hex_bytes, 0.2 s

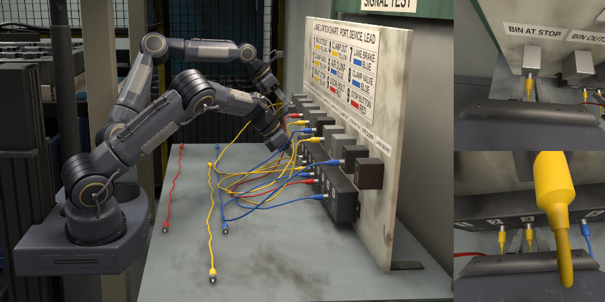R 219 469 1514, 64 77 2, 4 -1 -100, 24. L 208 337 1797, 64 77 3, 5 -1 -100, 22. Base. Camera 532, 0 28 96, 100 0 0

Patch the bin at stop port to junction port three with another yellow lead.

7F78057EA800800800C0A7F88027EE800800800C197FB7FF801
